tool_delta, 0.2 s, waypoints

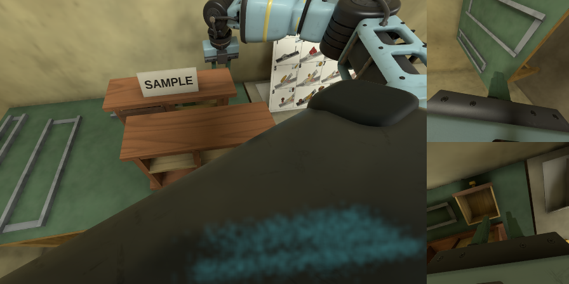R 29 385 555, 6 99 13, 99 -7 11, 36. L -618 419 -16, -28 70 66, 37 71 -60, 0. Base. Head -32 57. Camera 536, 0 84 54, 100 0 0

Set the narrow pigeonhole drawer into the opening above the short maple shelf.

R501498536508497497500 L500500500 B500500500 E501500
